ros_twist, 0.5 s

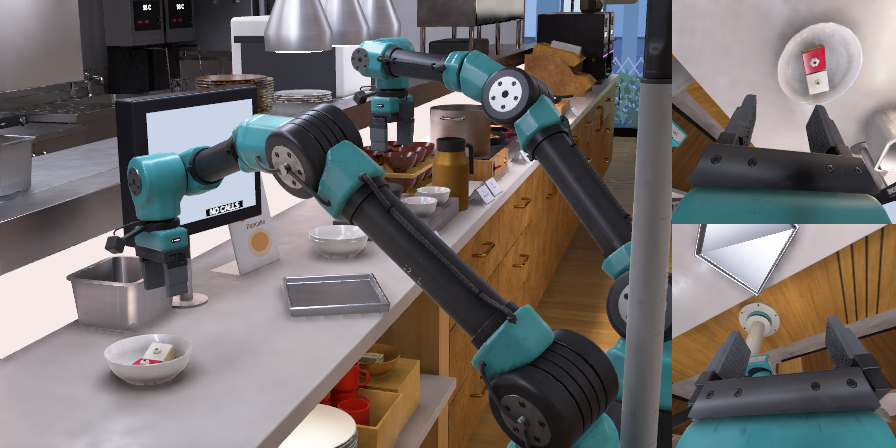R 698 -464 353, 0 0 -100, 0 -100 0, 94. L 746 200 184, -5 0 -100, 97 -22 -4, 63. Camera -441 1324 666, 57 -79 -23, -81 -58 -2

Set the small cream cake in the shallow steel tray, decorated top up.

right_twist: {linear: {x: 0.000, y: 0.000, z: 0.000}, angular: {x: 0.00, y: 0.00, z: 0.00}}
right_gripper: {position: 0.094}
left_twist: {linear: {x: 0.078, y: -0.048, z: -0.084}, angular: {x: 0.02, y: 0.02, z: 0.69}}
left_gripper: {position: 0.057}
